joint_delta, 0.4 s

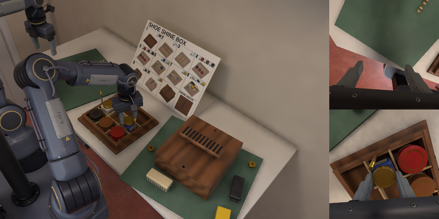R joints -75 62 -72 102 43 64 102, 416 -28 967, 0 0 -100, -93 36 0, 43. L joints -2 0 -21 94 -19 80 -1, 356 407 1119, 0 0 -100, 26 -96 0, 80. Torso joints 530. Base. Camera -108 -627 1825, 55 44 -71, 66 -75 5

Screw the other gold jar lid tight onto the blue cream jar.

R503495499506501492492494 B500500500
